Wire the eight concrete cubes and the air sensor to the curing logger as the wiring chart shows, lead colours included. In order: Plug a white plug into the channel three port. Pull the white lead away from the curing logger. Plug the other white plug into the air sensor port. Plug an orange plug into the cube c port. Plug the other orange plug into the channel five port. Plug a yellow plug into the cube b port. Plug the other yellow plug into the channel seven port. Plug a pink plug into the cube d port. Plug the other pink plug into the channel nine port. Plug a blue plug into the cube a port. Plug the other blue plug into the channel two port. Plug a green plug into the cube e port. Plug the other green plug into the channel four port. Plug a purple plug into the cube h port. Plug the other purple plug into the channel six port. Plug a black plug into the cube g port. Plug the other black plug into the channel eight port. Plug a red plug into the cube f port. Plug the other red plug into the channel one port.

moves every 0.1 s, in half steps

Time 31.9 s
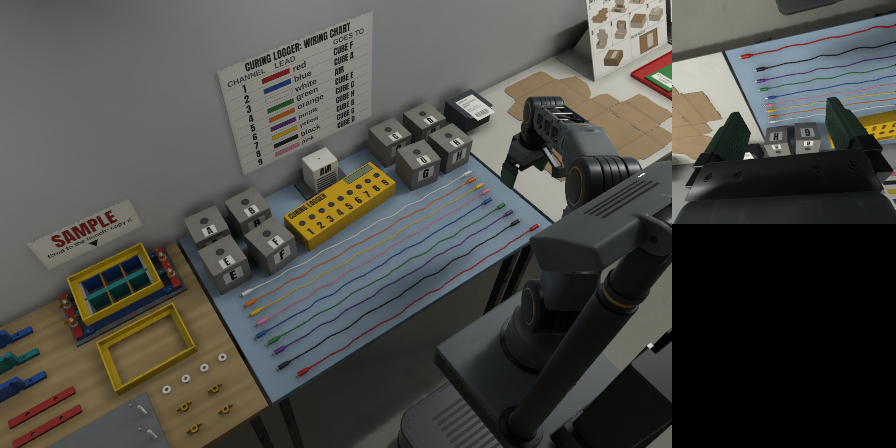C552 R609742479500600500416500446094e606664398

hold
R503500499
R506502496
R520506489
R538512480
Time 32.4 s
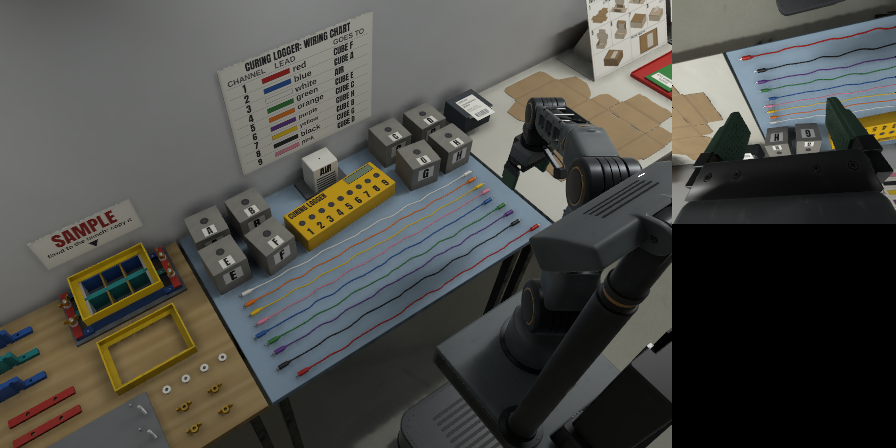C552 R611742478500600500416500446094e606664398

R558516469
R574520463
R581522458
R584524455
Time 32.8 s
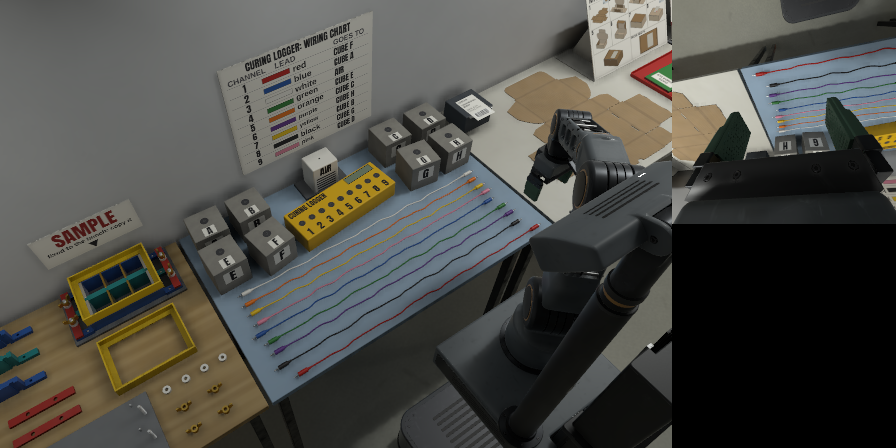C552 R625746470500600500416500446094e607663394

R583524454
R581524458
R575522462
R563518467
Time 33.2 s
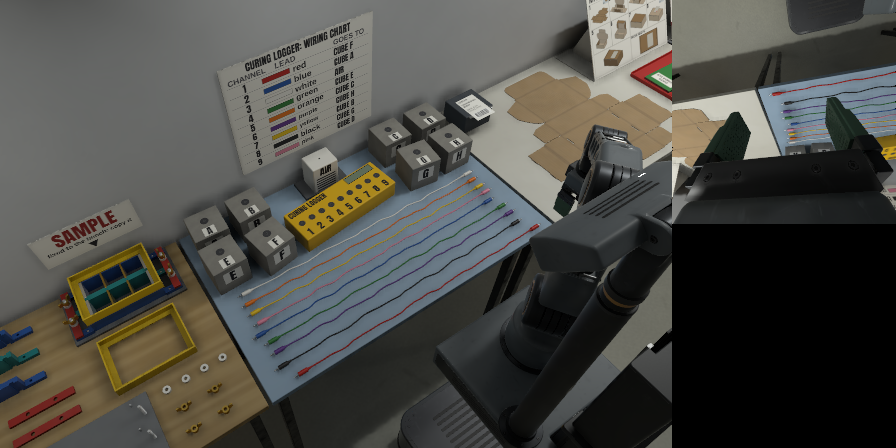C552 R642751461499600500416500446094e609663393

R543512478
R526506488
hold
R503500499
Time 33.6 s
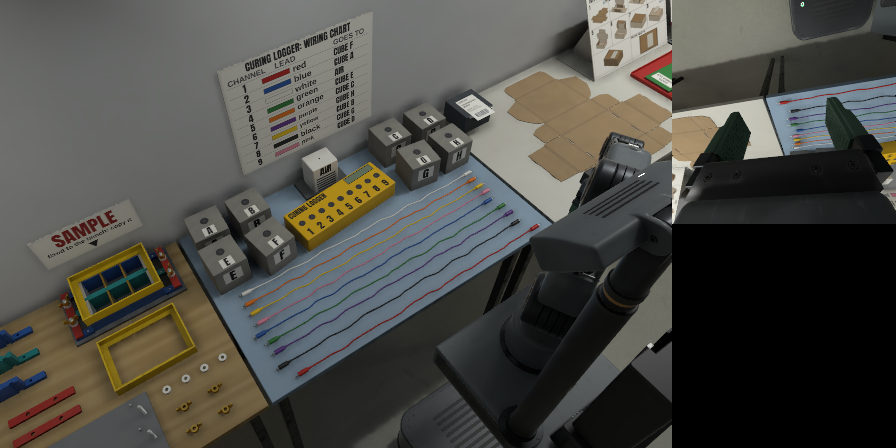C552 R648753458500600500416500446094e610663393

hold
hold
R500498500
R500488500e500488500
R500472500e500470500
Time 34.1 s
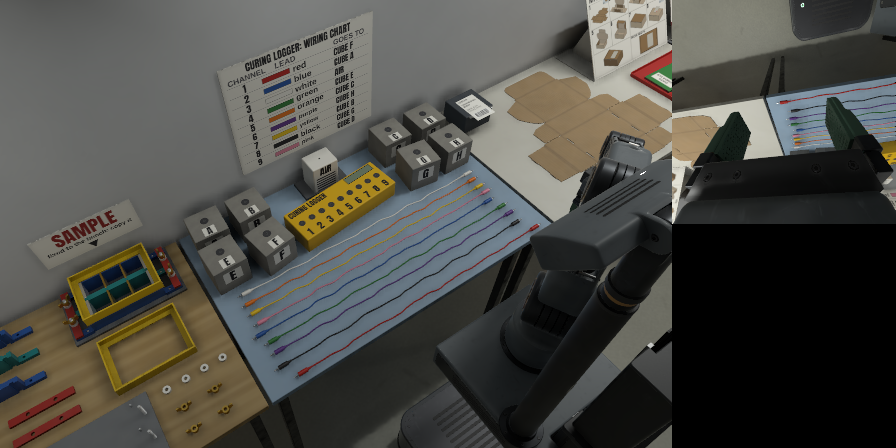C552 R648751458500600500416500446094e610663393

R500458500e500458500
R500458500e500456500
R500466500e501464503
R500482500e501480503
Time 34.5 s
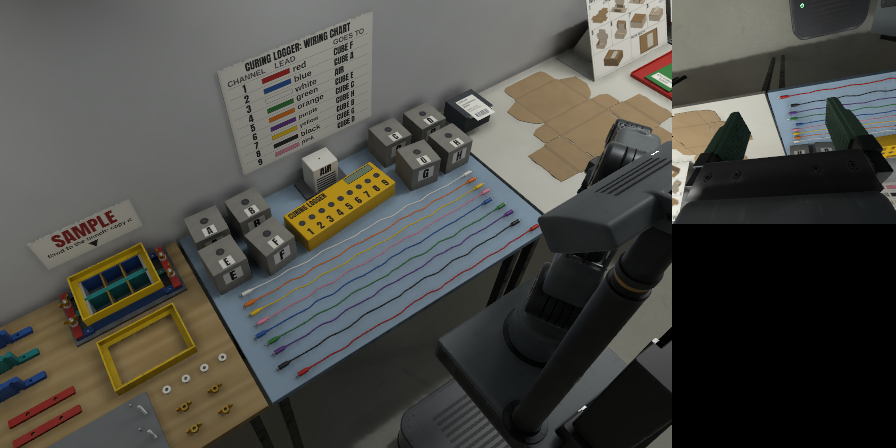C552 R648743458500600500416500446094e610654393

hold
hold
hold
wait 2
B503500505
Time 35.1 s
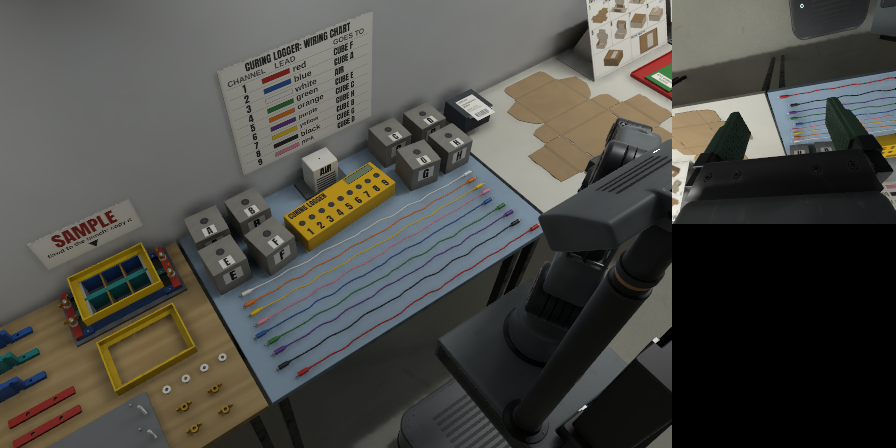C552 R648743458500600500416500446094e610653393

B508500516
B515500530
B521501543
R497500501 B527501554
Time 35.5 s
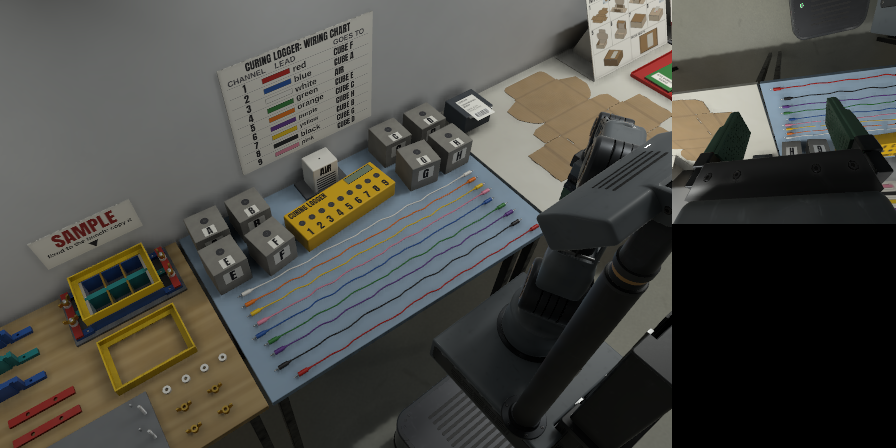C552 R639743464500600500420500440094e605653397

R497500501 B532502564
B535502571
B538503576
B539503577
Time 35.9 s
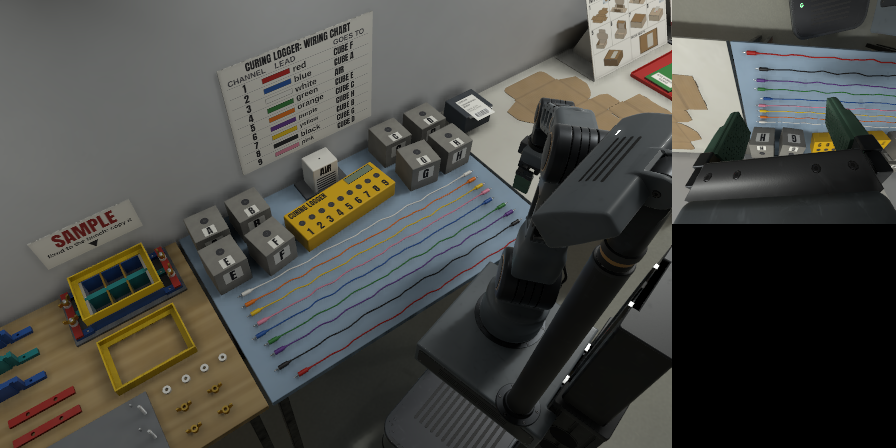C552 R611743479500600500434500425094e592653407

R497500501 B540503578
B539503575
B536503571
B532502563
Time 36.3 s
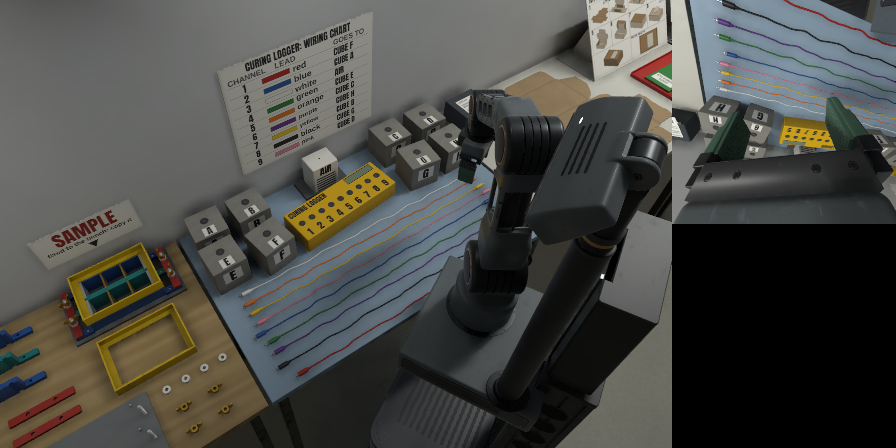C552 R576743489500600500452500412094e575653414

R503498499 B528502553
B523501543
B516501532
R503500499 B509501518
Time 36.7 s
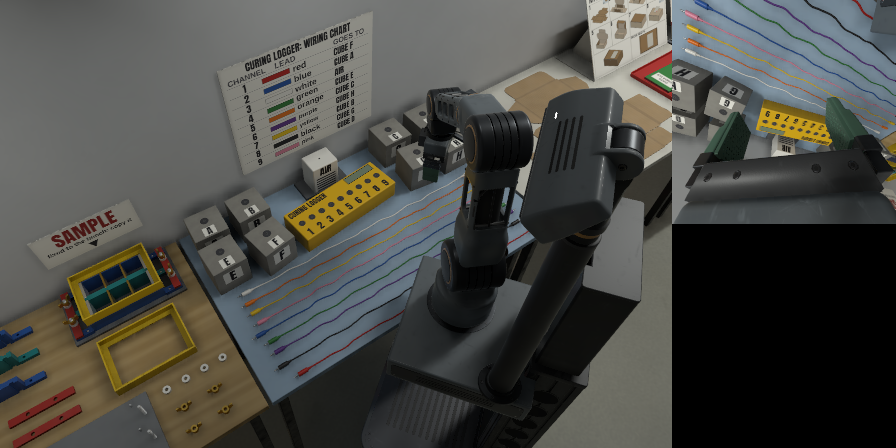C552 R555743491500600500464500407094e564653416

R504500500
hold
hold
hold
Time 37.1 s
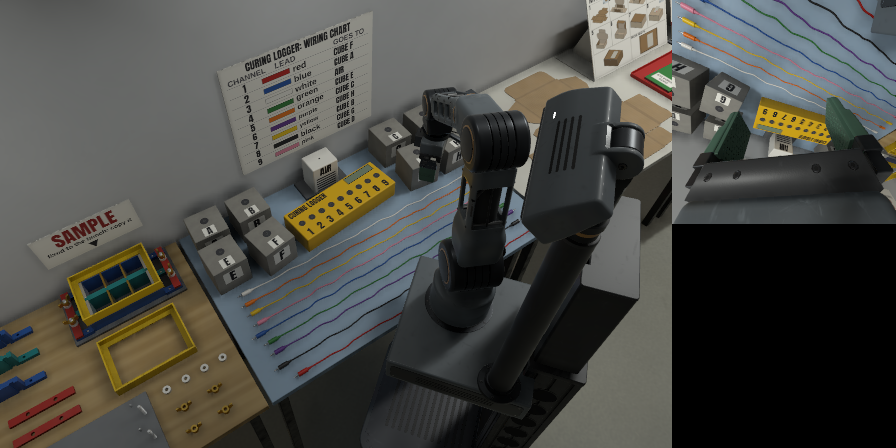C552 R554743491500600500465500406094e563653416

hold
R502500501501500498500
R508502502500500496496
R520508505498498490500
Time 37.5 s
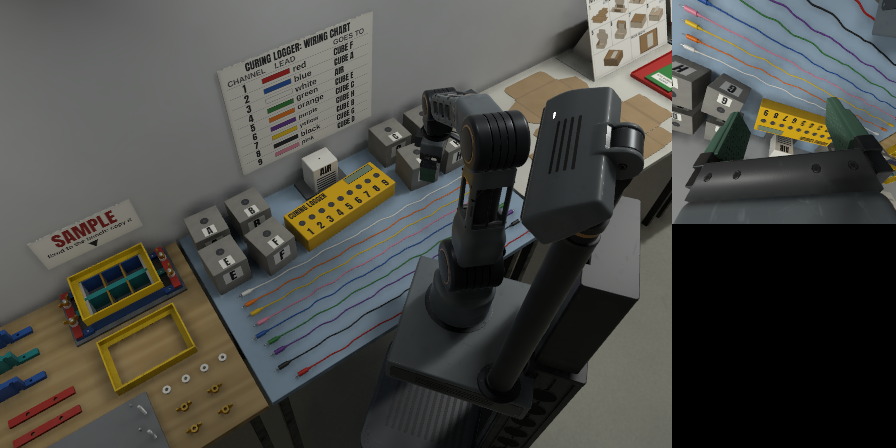C552 R555743491502600500465501406094e563653416

R533514509499496484491
R545520512499494478500
R555522514500494471485
R560522519499492469500
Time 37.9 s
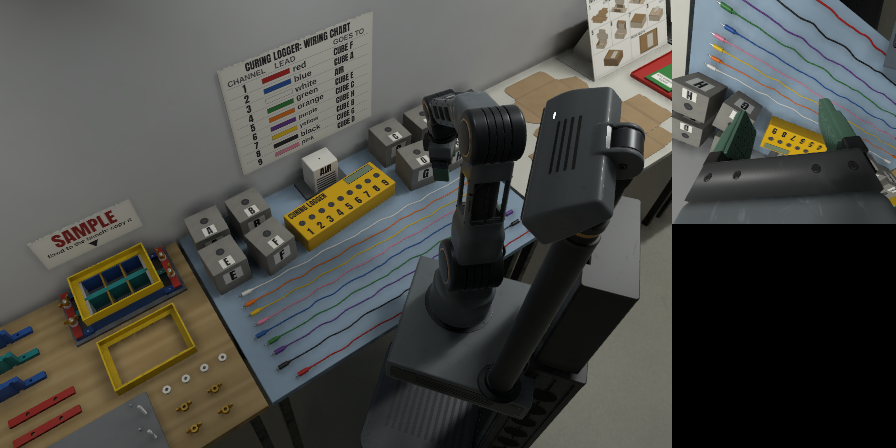C552 R565747493519598499470505405079e562654421

R561520521499492469495
R561518521499490469500
R560516523502488468493
R557516524502488468500
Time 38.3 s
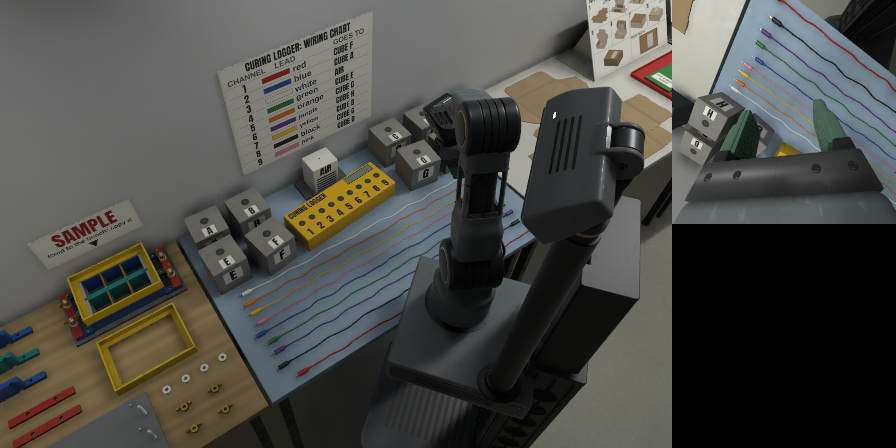C552 R578751498541591501479511403067e562656428

R556514528501486470494
R553512529501484470500
R550510530503484470494
R545510532502482472500
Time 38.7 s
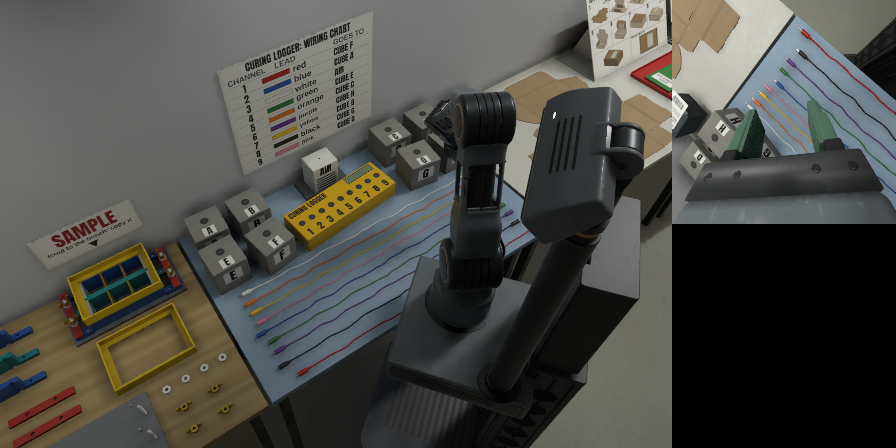C552 R589754504558581507493514401055e562658435

R544510533502480472493
R541512536503480475500
R536514536503478475494
R533514539502476477500
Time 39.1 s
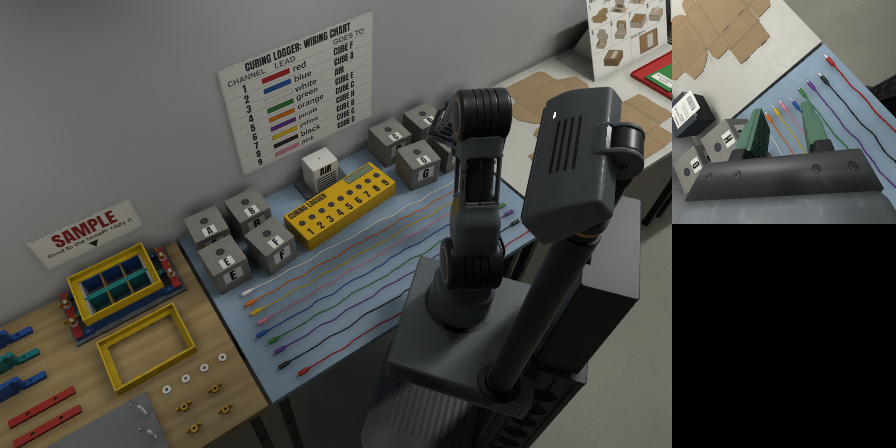C552 R597757511570569518511514402042e563661442

R528516539502476477493
R524518539503474479500
R519520540502472481493
R515522540501472483500
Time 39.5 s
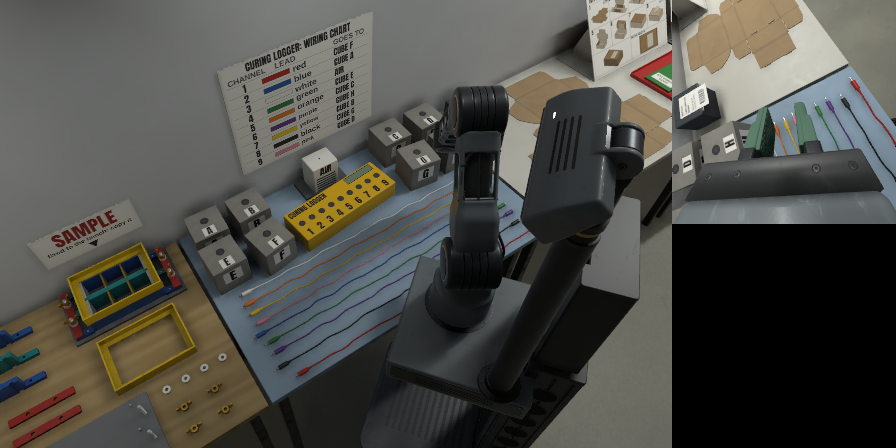C552 R602760520575558532531512406028e564665449

R509524542500472485496
R504526539500470487500
R500528538500468487500
R495532535499468488500
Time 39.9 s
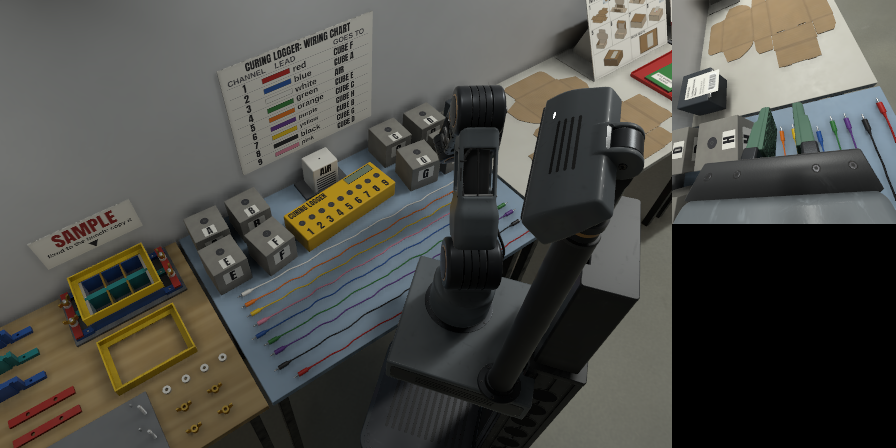C552 R603766528572551547551507415024e565670456

R491536533498468490500
R490540531496468494500
R487544527495470496503
R485546524497470497500
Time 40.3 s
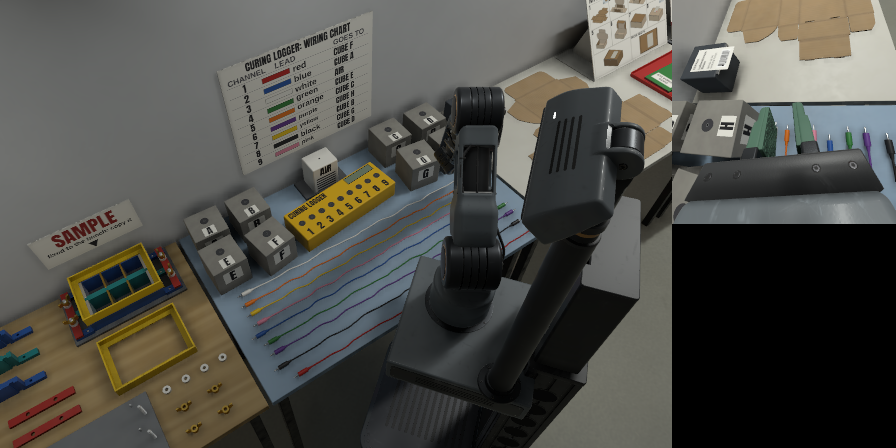C552 R601775534562550561569502428024e567675462

R481548522497472497500
R484548521496480498500
R488548521498488499496
R493552521
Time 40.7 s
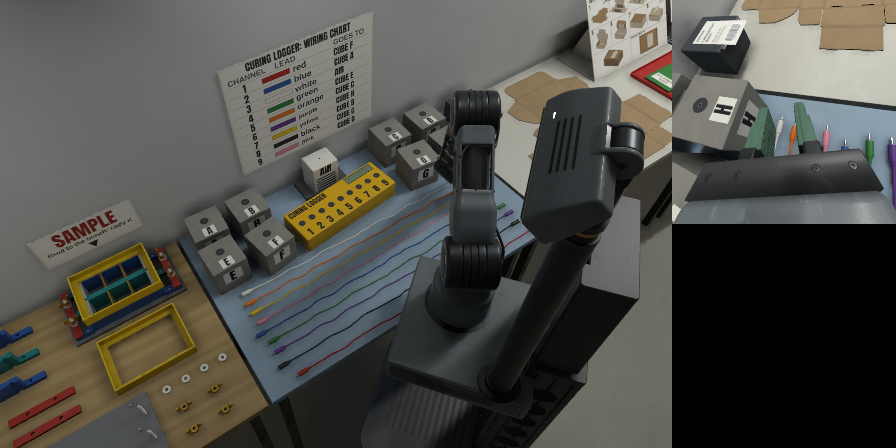C552 R598785539554550568578500437027e568682468

R493552521500498500500
R493550521500498500506
R493548519
R494542517500500500500
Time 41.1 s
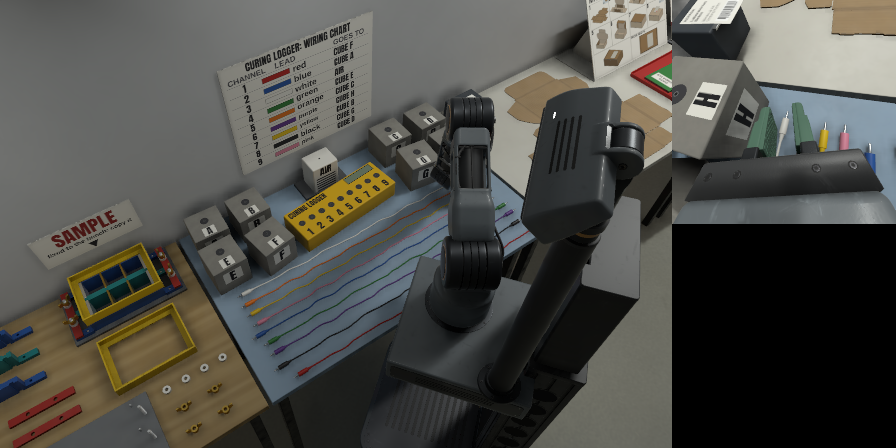C552 R597796543554550568578500438023e568692475

R494534513
R497522507
R498510504
hold
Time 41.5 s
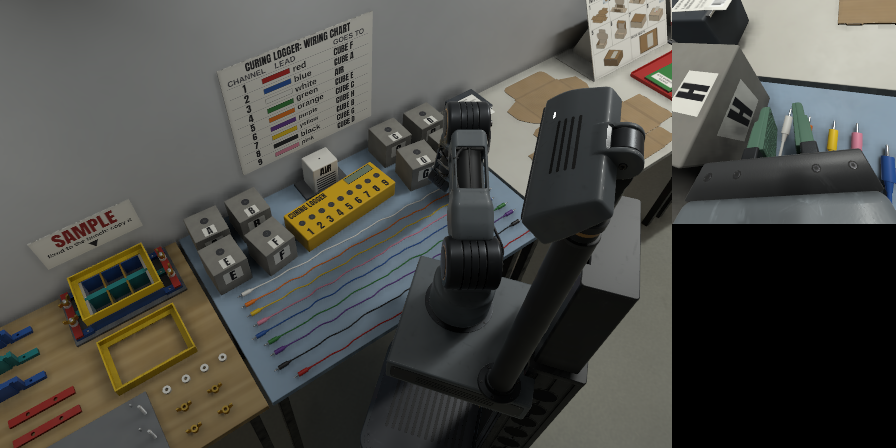C552 R596800545554550568578500438023e567697478

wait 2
R500500500
R502502501
R502508501
R502512501500502500500
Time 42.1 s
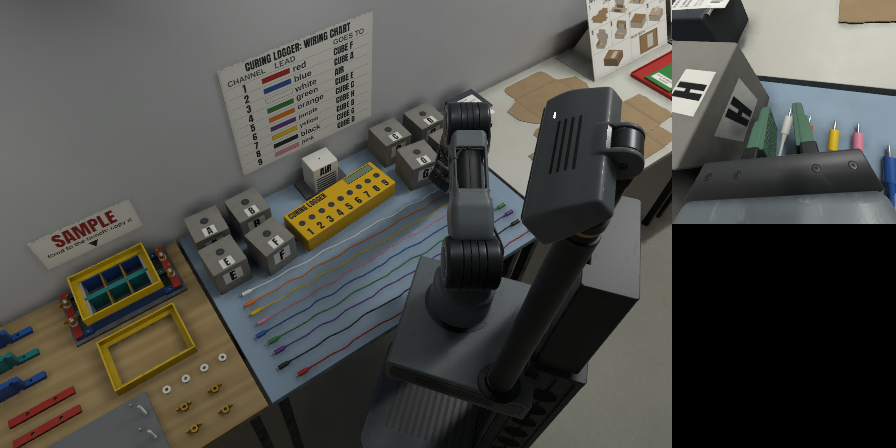C552 R596801545554550568578500438023e568698478

R499516502
R497518501
R497516501
R498512504500502500500
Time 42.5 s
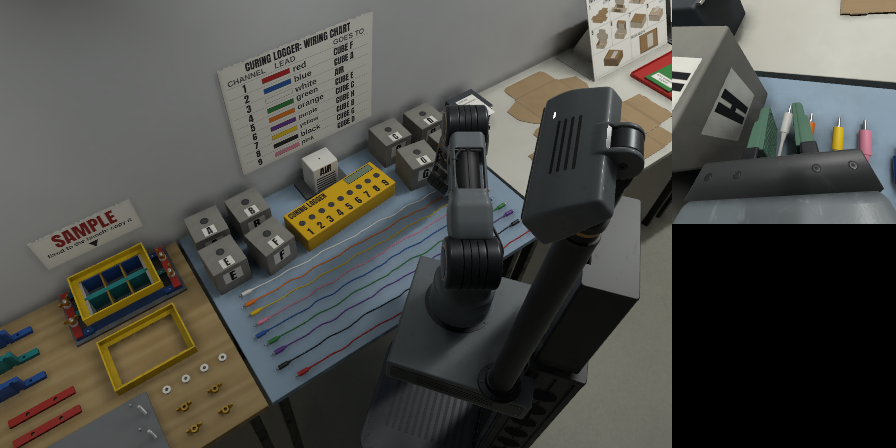C552 R596804545555550567578500437023e567701479

R499508502
R499506502
R500502500
R501502498500500500493
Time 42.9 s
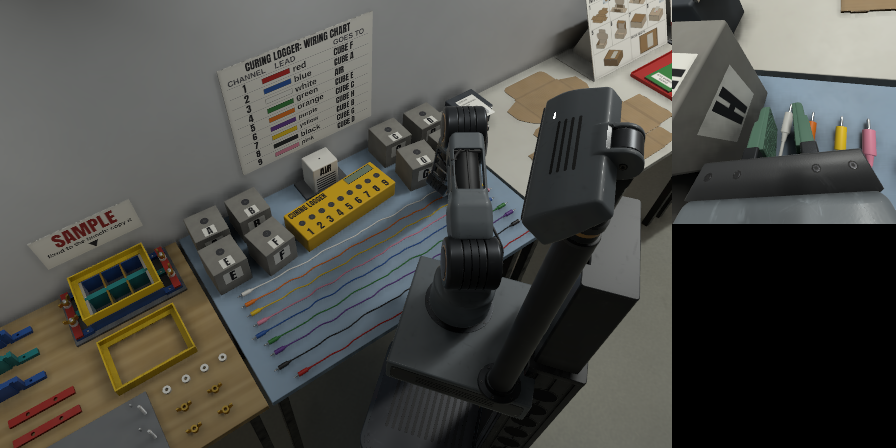C552 R596805545555550567577500436023e567702480

R502502496
R503502497
R503502497500500500504
R502502496
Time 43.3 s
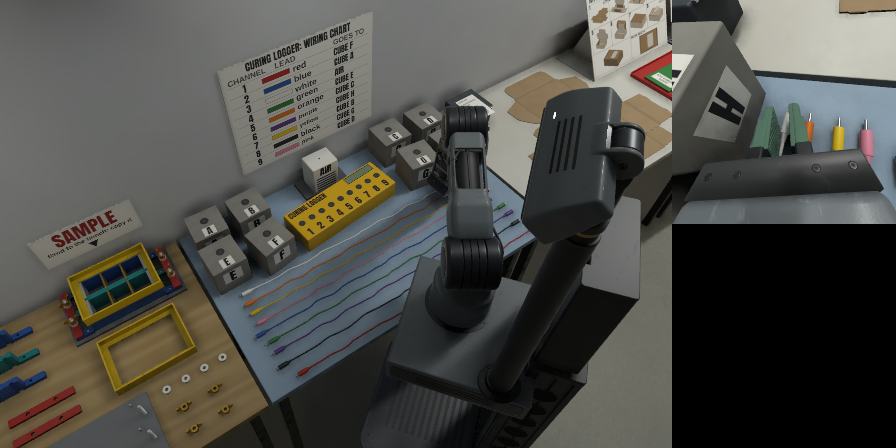C552 R597805545555550567577500436016e567702480

R503502495
hold
hold
hold
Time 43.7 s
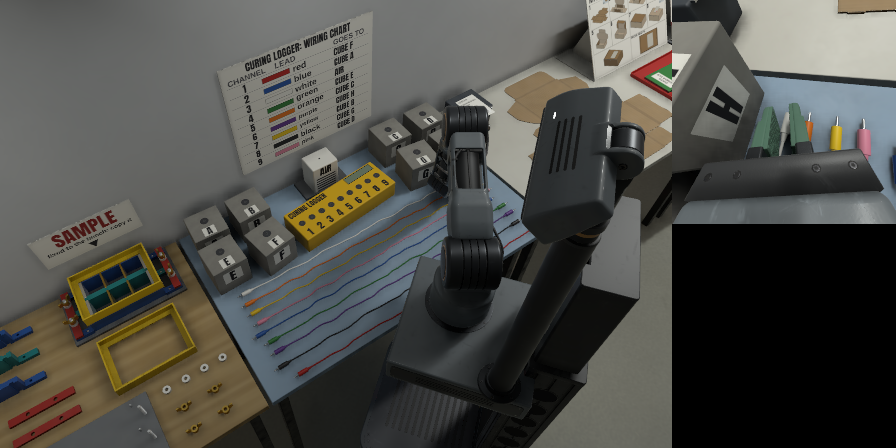C552 R597805545555549567577500436016e568702480

hold
hold
hold
R501502498499502502500
R501502498499504502500
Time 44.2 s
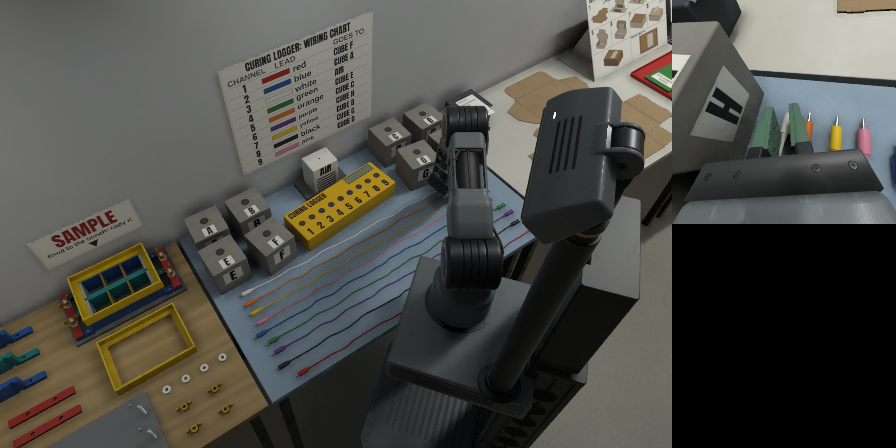C552 R597805544556550566577500436016e568702480

R501502498500506500500
R499502497500508500500
R499502497500510500500
R499504497500510500500
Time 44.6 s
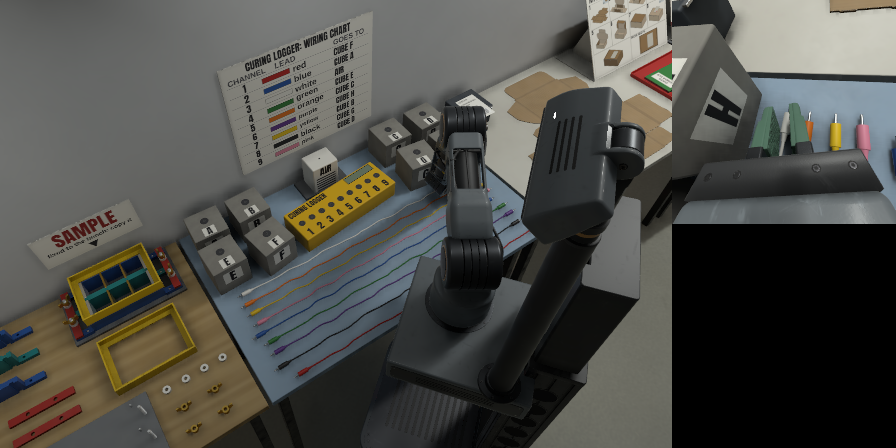C552 R597805544560550563573500431016e566702480

R499504497500508500500
R496504498499506502500
hold
hold
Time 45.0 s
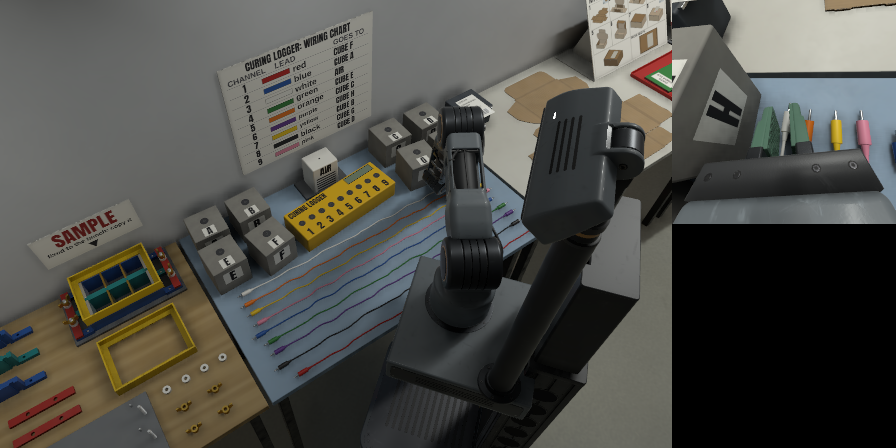C552 R597805544561550561571500429016e565702480

hold
R501504498500500500484
hold
hold
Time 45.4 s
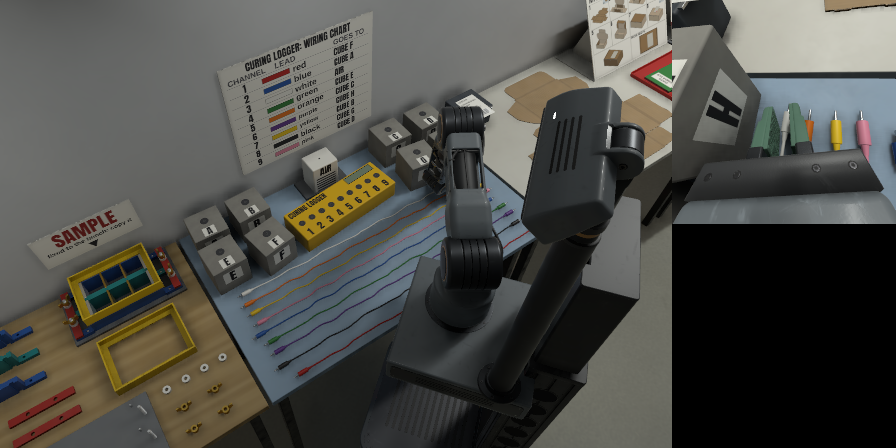C552 R597805544562550561571500429016e565702480

hold
hold
hold
hold
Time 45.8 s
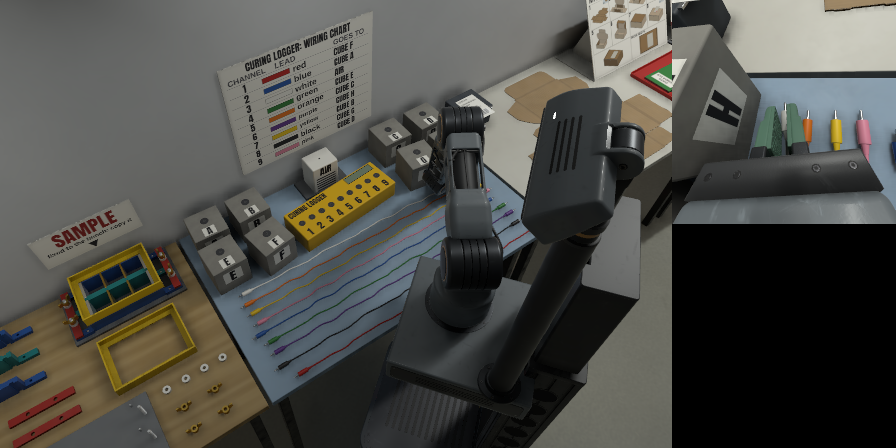C552 R597805544562550561570500429011e565702480

hold
R501502498
R501498498
R503486495
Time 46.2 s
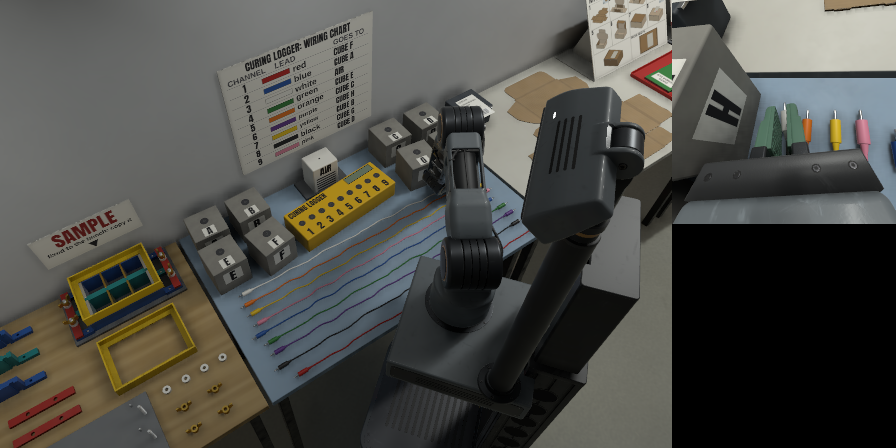C552 R597805544561550561571500429011e565702480

R505474494
R505462494
R506456492500502500500
R502448490
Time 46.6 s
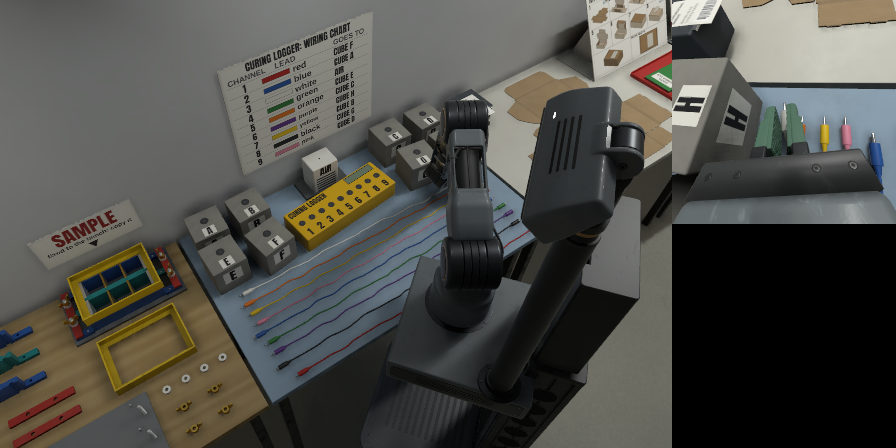C552 R598797542562550561570500429011e566696477

R500444487503504503500
R493442486505506509500
R487440485508510512500
R482444483509514515500
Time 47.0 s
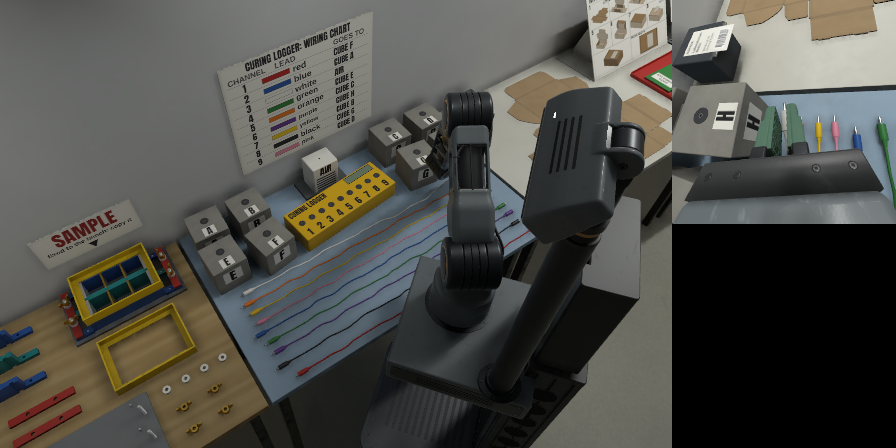C552 R596784539562551560566508425011e565685470

R477454483511516518500
R479464484512516521500
R481470485512516521500
R483476484512518521500
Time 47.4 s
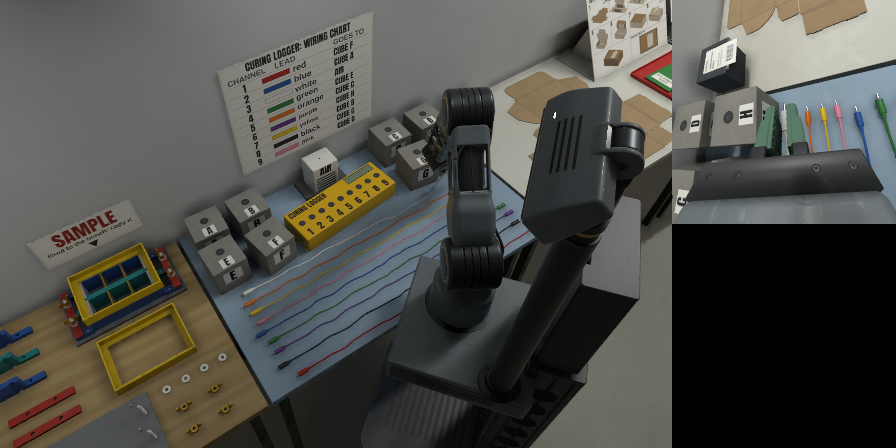C552 R591777535560555557554524420011e563677464

R482480483512518521500
R480482486512518521500
R480484486512516521500
R480486486512516521500
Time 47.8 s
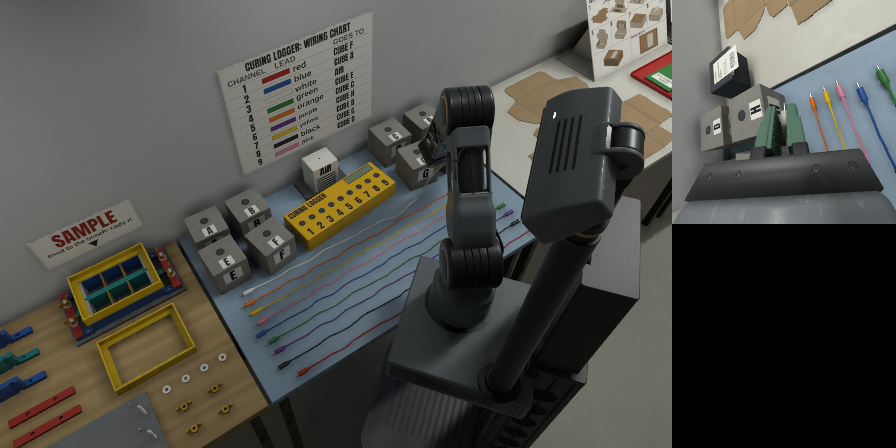C552 R587773532559559555539539417011e561673459

R480488486511516520500
R480488486511518520500
R480490486512518523500
R480490486512518523500
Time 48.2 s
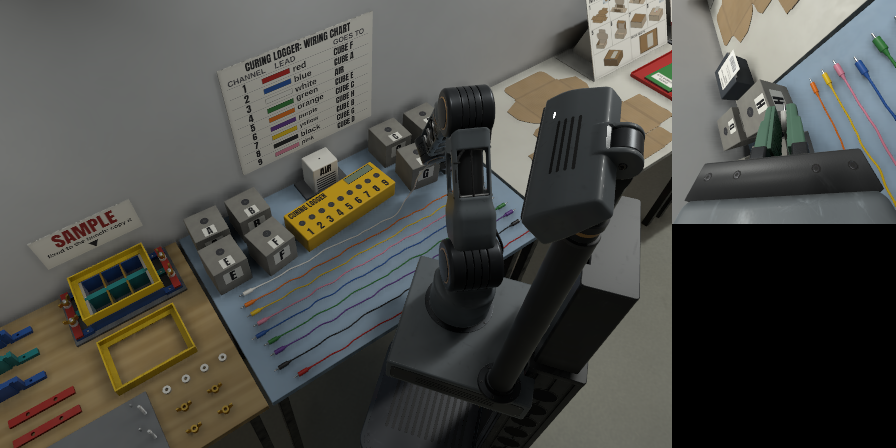C552 R583771529556564553521551417011e559669455

R482492487512518521500
R482492487511518520500
R480492486511518520500
R477492487512518521500
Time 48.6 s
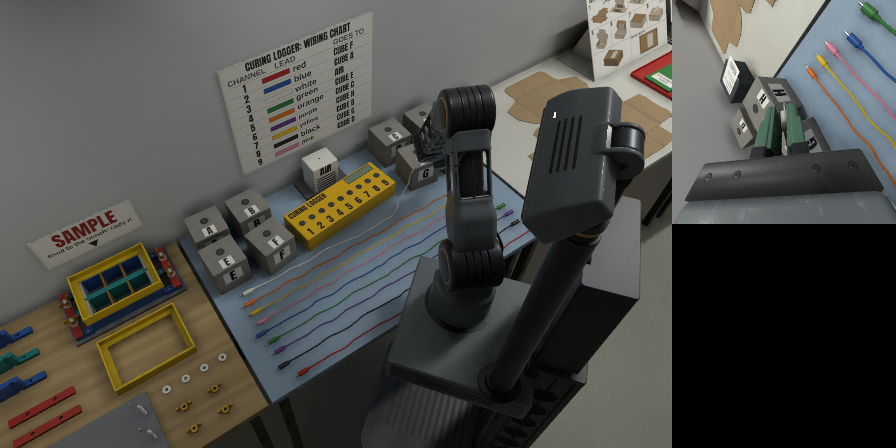C552 R579769527553567551502560420011e558667452

R476492489512518521500
R479494488510518522500
R479494488510518522500
R479496488510518522500
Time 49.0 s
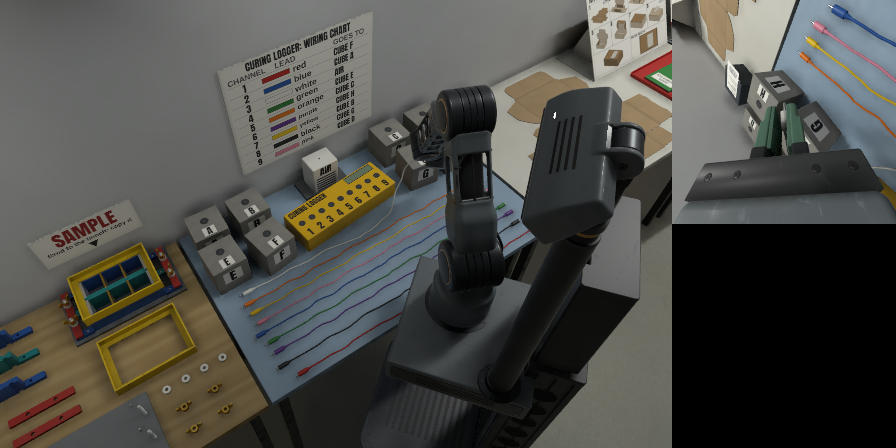C552 R574768524549571550482565426011e558665448

R479496488511518520500
R481496489511518520500
R479494488508518521500
R478494490508518521500
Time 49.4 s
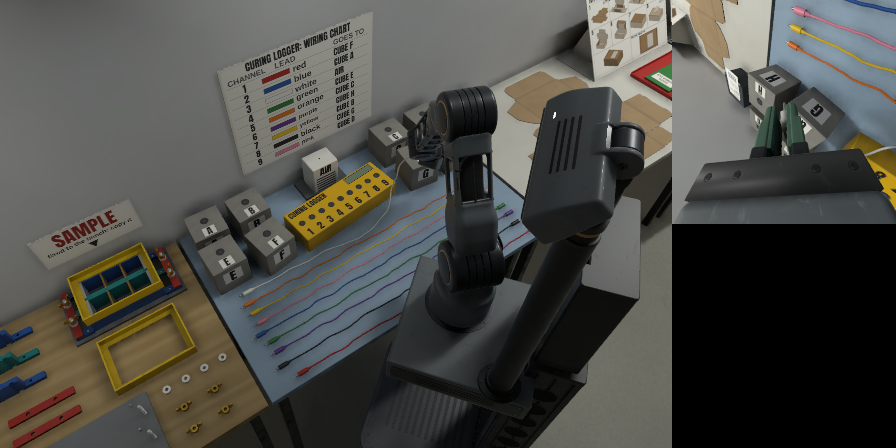C552 R570766522544575549462565434011e557663446

R478494490511520520500
R477498487511520520500
R477496487508520521500
R478496490508518521500
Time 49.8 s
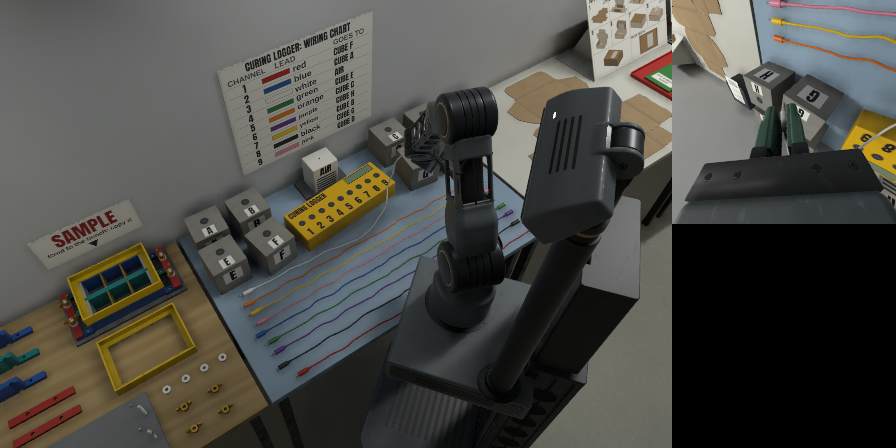C552 R565765519540578548444563446011e556662443

R478496490508518521500
R478496490508520521500
R478494490508520521500
R478496490508520521500
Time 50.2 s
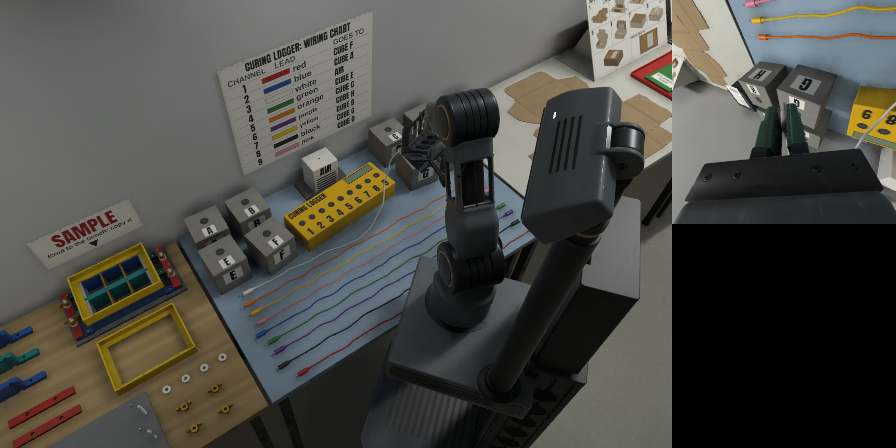C552 R560765517535581548428556459010e556660440

R478496490508520521500
R476496489508520521500
R476496489506520520500
R478496490506520520500
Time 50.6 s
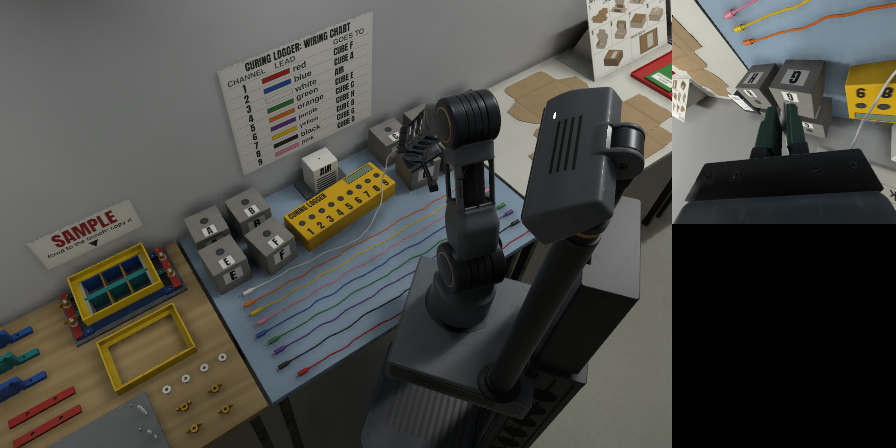C552 R555764515530583548415545474010e556659437

R478496490506520520500
R478496490505520522500
R478496490505520522500
R478496490504522520500
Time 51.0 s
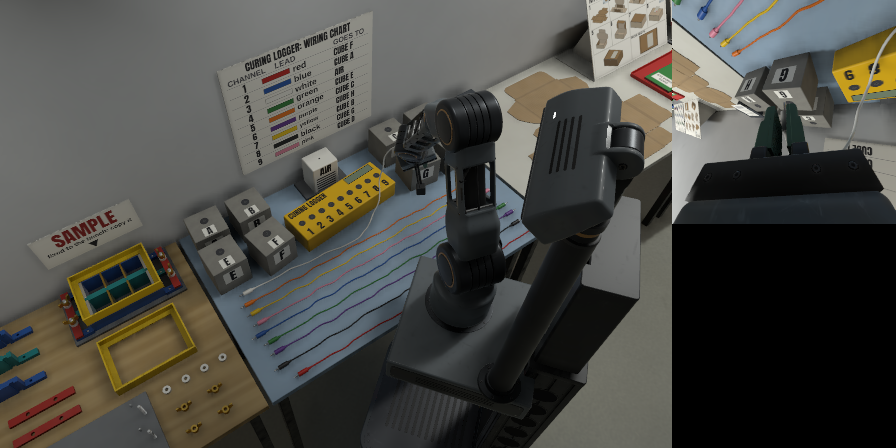C552 R551763513524585547406532489010e555658435

R476496491504522520500
R476494491505520522500
R478494490505520522500
R480494491506520520500
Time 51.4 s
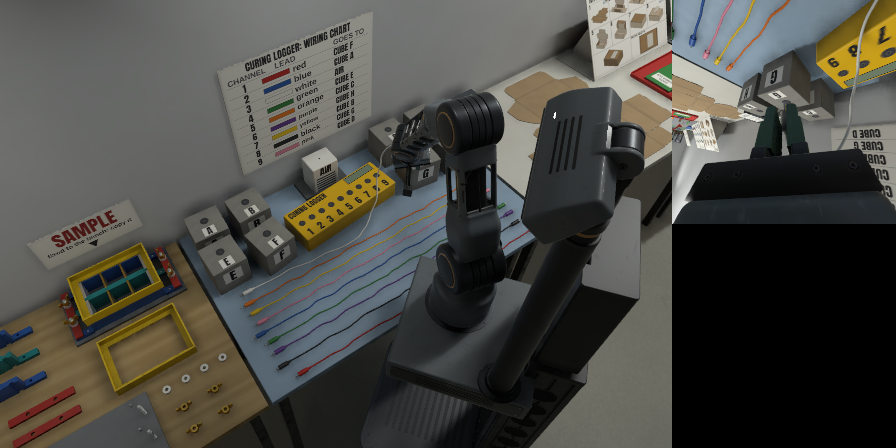C552 R546762511518586547402518505010e555657432

R479496493504520520500
R481496493503516517500
R485496493503512512500
R491498496503508508500
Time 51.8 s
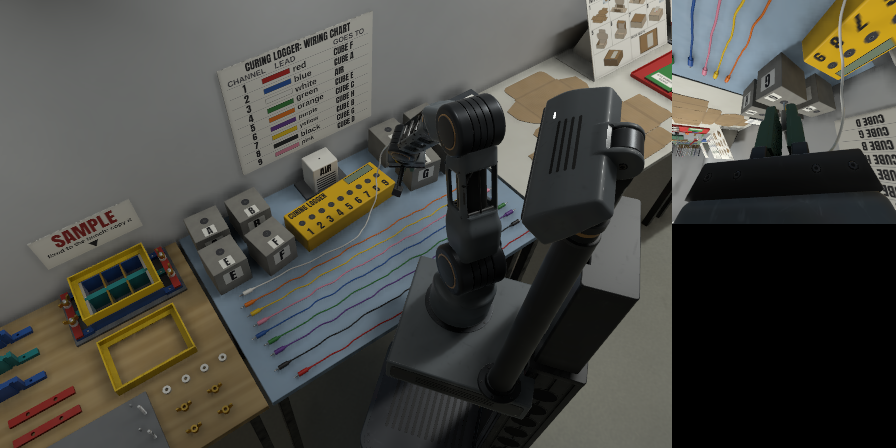C552 R542761510514587548402507516010e555657430

R496500498502506505500
hold
hold
hold
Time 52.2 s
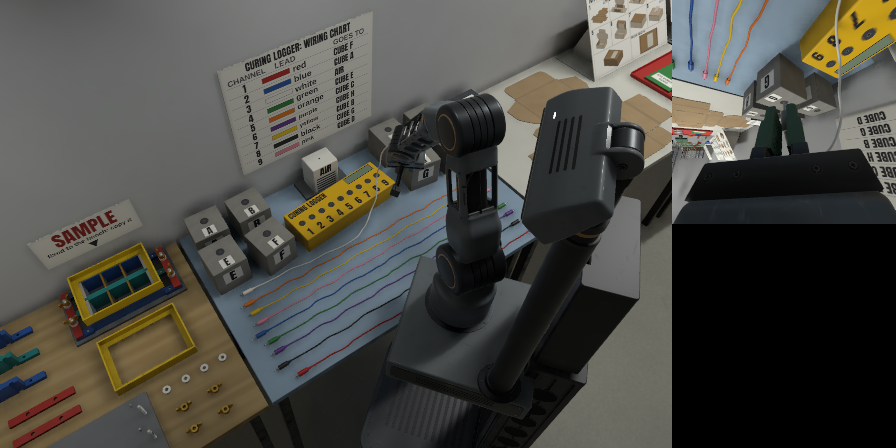C552 R542761510513587548402505518010e555657430

hold
hold
R496500498500498500500
R491502496
